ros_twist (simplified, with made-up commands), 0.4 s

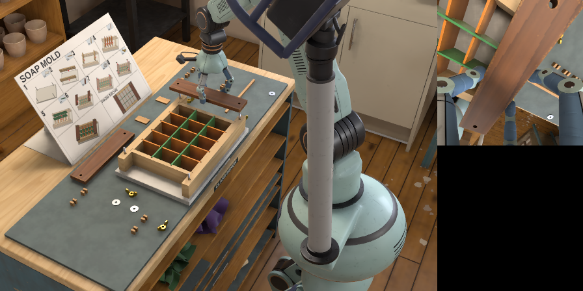R 409 -168 134, 2 2 -100, 2 -100 -2, 63, tips 0 -47 147, 31 18 146, -31 18 145. Base. Camera -285 1069 1168, 35 -66 -66, -88 -48 1

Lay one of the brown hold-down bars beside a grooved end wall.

twist: {linear: {x: -0.008, y: -0.001, z: -0.037}, angular: {x: 0.00, y: -0.01, z: -0.06}}
gripper: {position: 0.048}
thumb: {thumb_x: 0.000, thumb_y: 0.000, thumb_z: 0.000}
index: {index_x: 0.000, index_y: 0.000, index_z: 0.000}
middle: {middle_x: 0.000, middle_y: 0.000, middle_z: 0.000}
cmd_vel: {linear: {x: 0.000, y: 0.000}, angular: {z: 0.000}}
